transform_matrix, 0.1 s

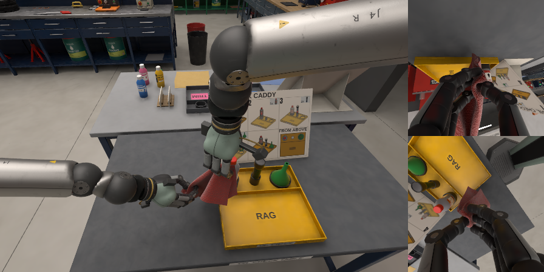R 448 -2 270, 0 0 -100, -90 44 0, 2, tips 0 -20 143, 23 -6 144, 0 0 146, -23 -6 144. L 470 91 113, 42 -63 -65, 90 39 20, 2, tips 0 9 145, 23 0 145, 0 -11 148, -23 2 145. Base. Camera 137 10 678, 72 8 -68, 11 -99 0
right matrix: -0.444 -0.896 -0.004 0.448 -0.896 0.444 -0.002 -0.002 0.003 0.002 -1.000 0.270; gripper: 0.002; thumb: 0.000 -0.020 0.143; index: 0.023 -0.006 0.144; middle: 0.000 0.000 0.146; ring: -0.023 -0.006 0.144
left matrix: -0.125 0.899 0.420 0.470 0.668 0.390 -0.634 0.091 -0.733 0.202 -0.649 0.113; gripper: 0.002; thumb: 0.000 0.009 0.145; index: 0.023 0.000 0.145; middle: 0.000 -0.011 0.148; ring: -0.023 0.002 0.145
base: 0.000 0.000 0.000

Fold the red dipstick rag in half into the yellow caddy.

right matrix: -0.369 -0.930 -0.005 0.450 -0.930 0.369 -0.003 -0.024 0.004 0.004 -1.000 0.268; gripper: 0.000; thumb: 0.000 -0.013 0.141; index: 0.023 -0.006 0.143; middle: 0.000 -0.006 0.143; ring: -0.023 -0.007 0.143
left matrix: -0.150 0.917 0.370 0.465 0.740 0.353 -0.573 0.089 -0.656 0.188 -0.731 0.125; gripper: 0.000; thumb: 0.000 -0.006 0.139; index: 0.023 0.002 0.144; middle: 0.000 0.002 0.144; ring: -0.023 0.004 0.144
